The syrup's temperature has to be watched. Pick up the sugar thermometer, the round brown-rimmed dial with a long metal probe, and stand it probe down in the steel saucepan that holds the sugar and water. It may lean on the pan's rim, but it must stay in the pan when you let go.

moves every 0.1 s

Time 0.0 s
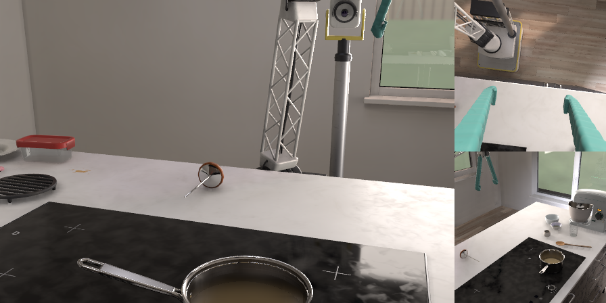C516 R623516568500600499595500468190e561477660

R500500500500500500460
R491502499500500500460
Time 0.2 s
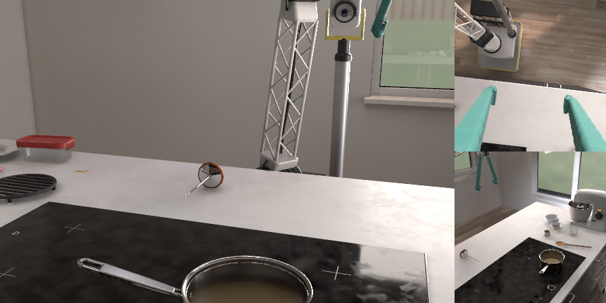C516 R623516568500600499595500468190e561477660

R477504498500500500460
R462506497501500500460
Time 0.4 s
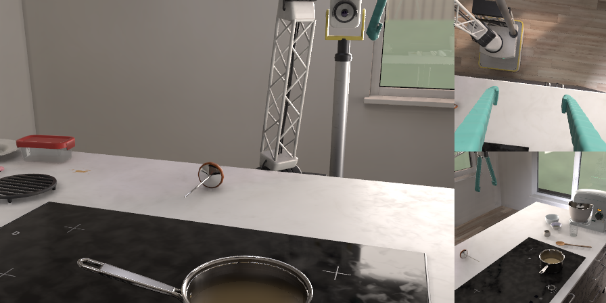C516 R617518567501600500595500468175e559476662

R454509496501500500460
R449512495501500500460
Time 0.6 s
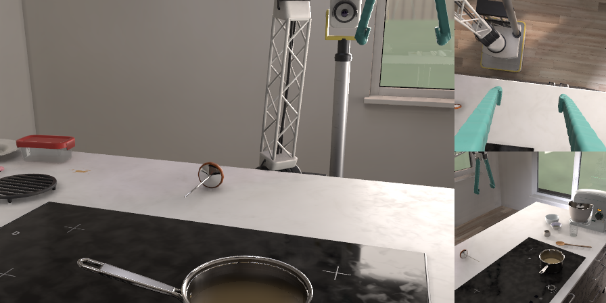C516 R606520567502600502595499468158e555476665

R446513495501500500460
R446515495501500501462
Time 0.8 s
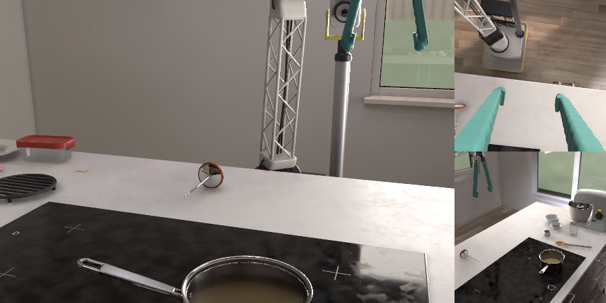C516 R595523565504600504595498468140e551475669

R447516495
R448518495500500503500
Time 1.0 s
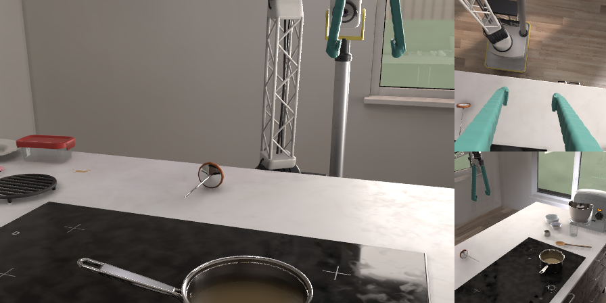C516 R584527564504600504595497468122e549475672

R447518496501500503500
R448519495501500502500
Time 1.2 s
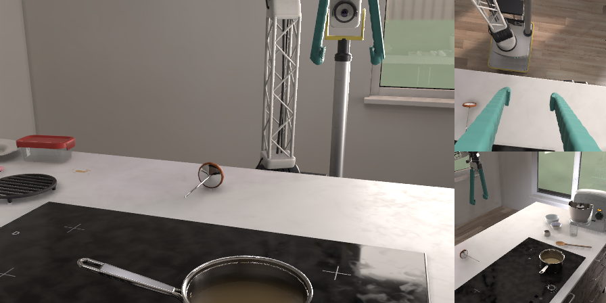C516 R572531563505600506595497468115e547475674

R449520494501500502500
R449520495501500503500
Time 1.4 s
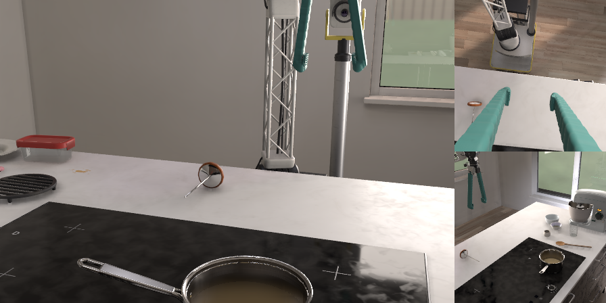C516 R562535562506600507595497468115e547475675

R449521495501500504500
R448521495501500503500
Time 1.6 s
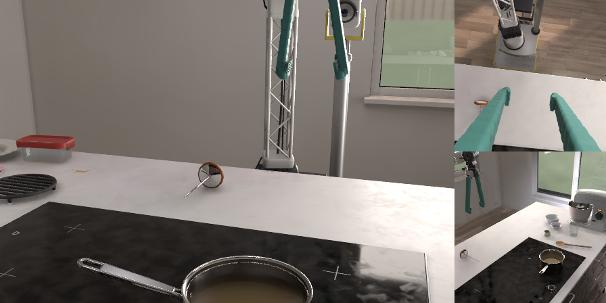C516 R551539561506599508595497467115e546475675

R448522495501500503500
R449523495501500503500
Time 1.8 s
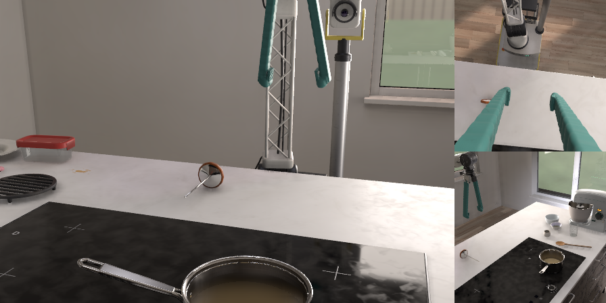C516 R540544560507599509594497467115e545475674

R450524495501500503500
R450525494502500503500
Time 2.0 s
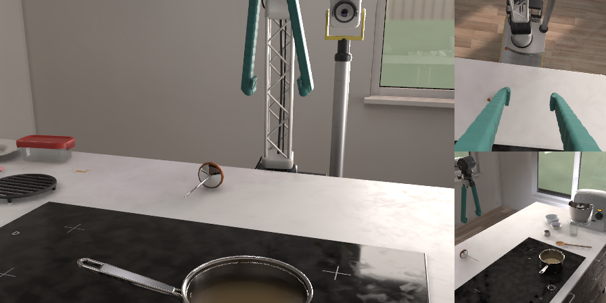C516 R529549559507599511594497467115e544475672

R451526494502499503500
R452527494502499503500
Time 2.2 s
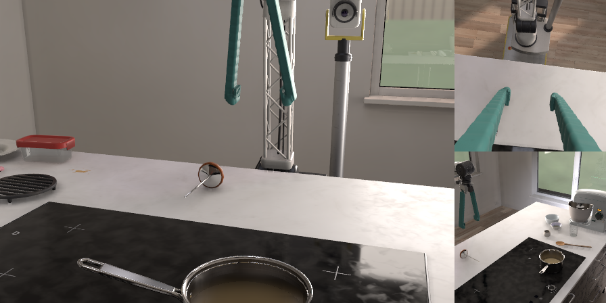C516 R519555558507599512595497467115e543475668

R452529496
R453532496502500503500
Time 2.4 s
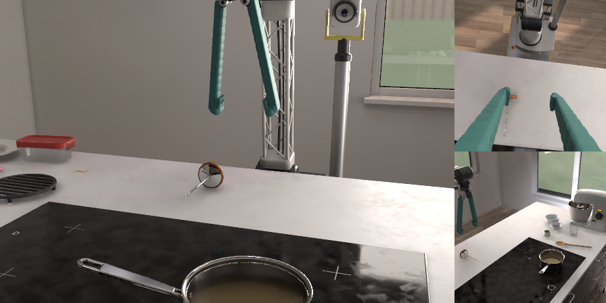C516 R508561557508599513594497467115e541476665

R455533497
R459538495502500503500
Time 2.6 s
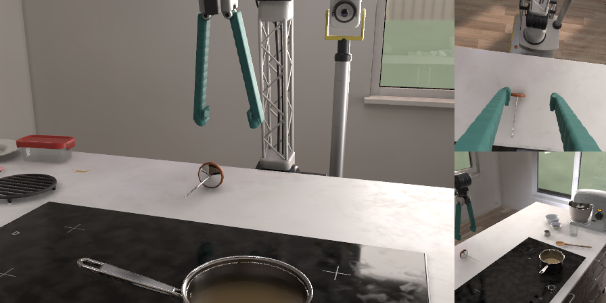C516 R499569557508599515594498467115e538476661

R463539497
R472538498501499502500
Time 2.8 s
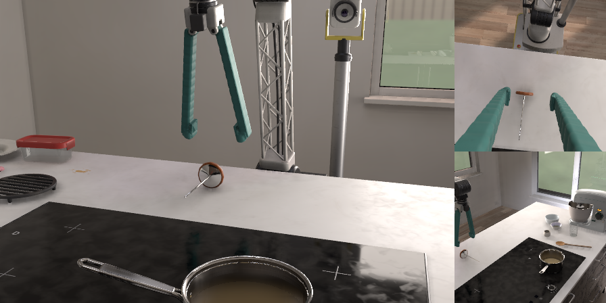C516 R492577556508598516594498467115e535477658

R483533500
R492524499
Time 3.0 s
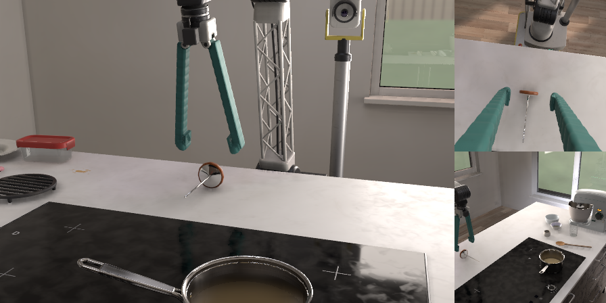C516 R489584556508598517595498467115e534477656

R498510500
hold
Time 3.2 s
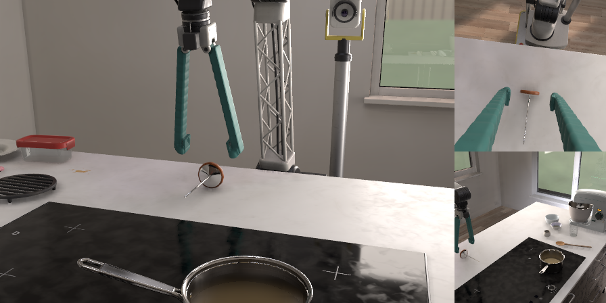C516 R489585556507598517595499468115e534477656

hold
R500502500500500501483
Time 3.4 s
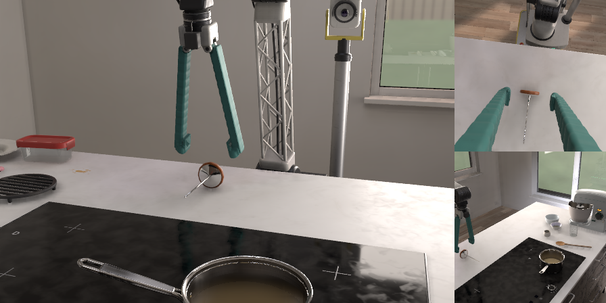C516 R489585556506598516595500468115e534477656

R500513503
R500525506
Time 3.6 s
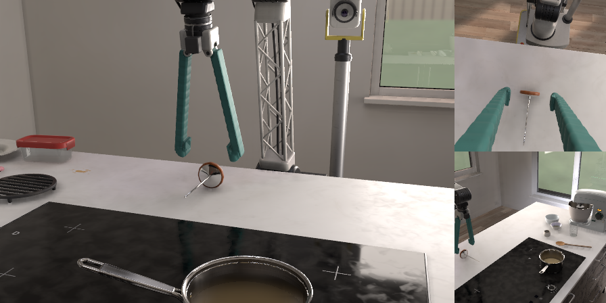C516 R489589557506598517595500468115e535477657

R501532507
R501534506499500500460
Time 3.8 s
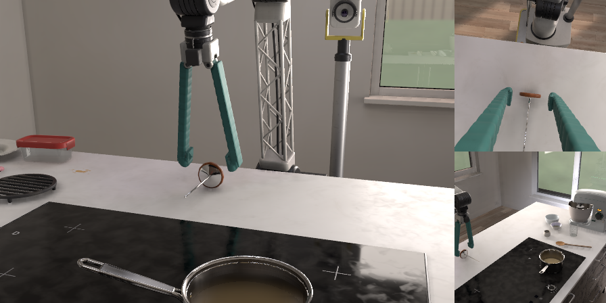C516 R489596558506598517595500468101e535477657

R501528505499500500460
R501519504500500501460
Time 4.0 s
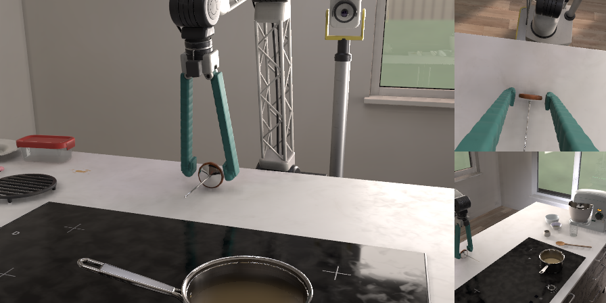C516 R489602559506598517595500468083e535477657

R501510502500500501468
hold
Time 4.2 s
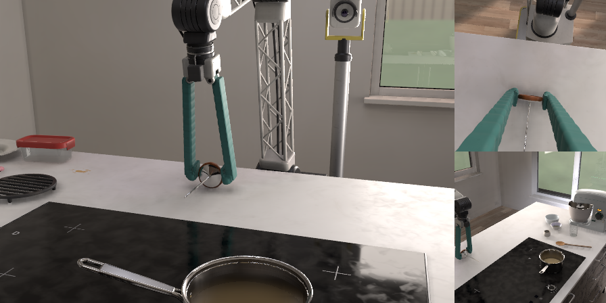C516 R489604560505598517595500468071e535477657

hold
hold
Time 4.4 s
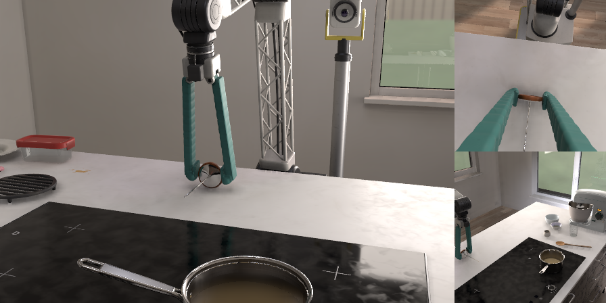C516 R489604560505598517595500468069e535477658

R500487500
R501474498500501499500
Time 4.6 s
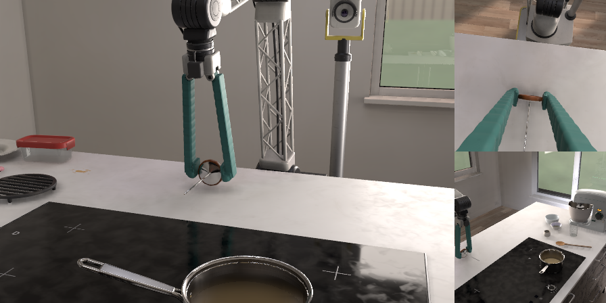C516 R489600560505599516595500468069e535477658

R501463492500505498500
R502459487501509496500
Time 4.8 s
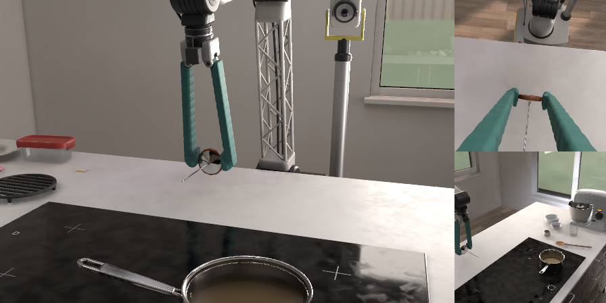C516 R490592558507599515593499463069e535477659

R504464482501510495500
R504474480501509495500
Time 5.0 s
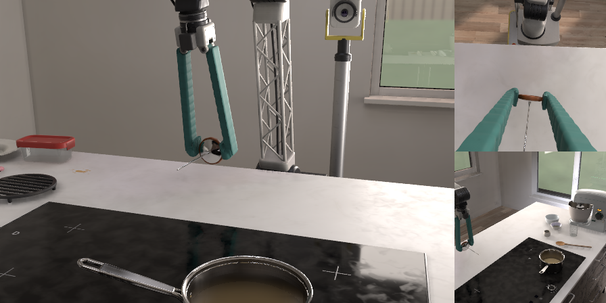C516 R491584554512598515590496456069e533477655

R502486486501506497500
hold
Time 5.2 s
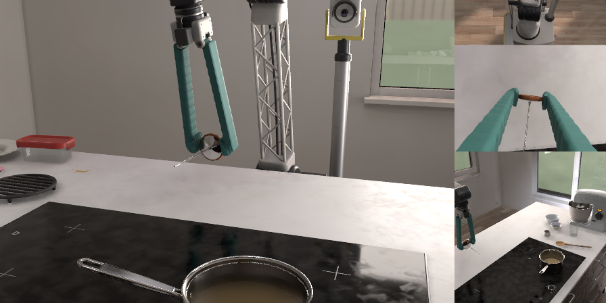C516 R491582551514598516588495453069e531478651

hold
R501500500
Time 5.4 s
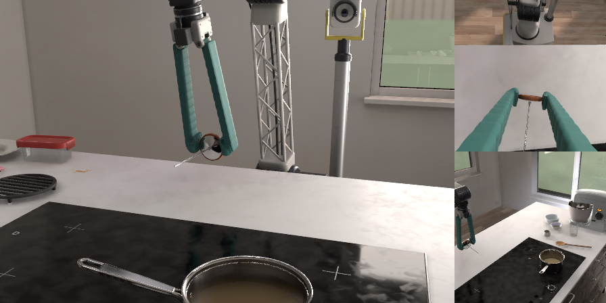C516 R491582551514598515588495453069e531478651

hold
hold
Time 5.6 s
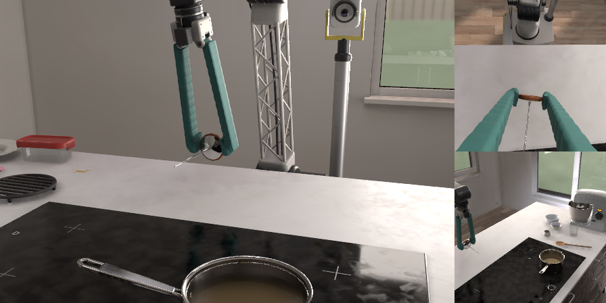C516 R491582551514598515588495453069e531478651

R502491489500502499500
R504483476500504498500
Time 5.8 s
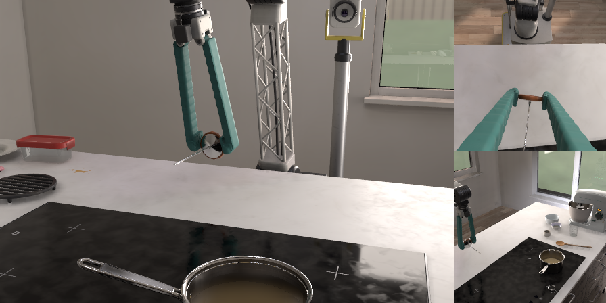C516 R492579548515598514587494451069e531478650

R506478465501508496500
R507476459501512494500
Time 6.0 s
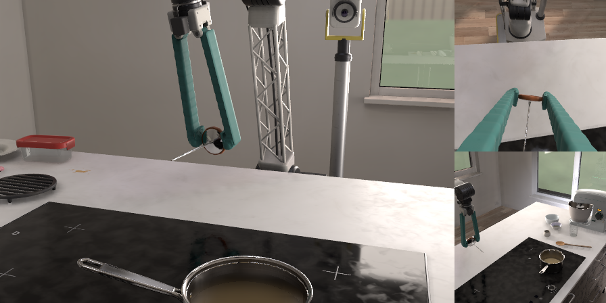C516 R493574540518597514584493446069e528480644

R508477455501516492500
R508479453501518492500
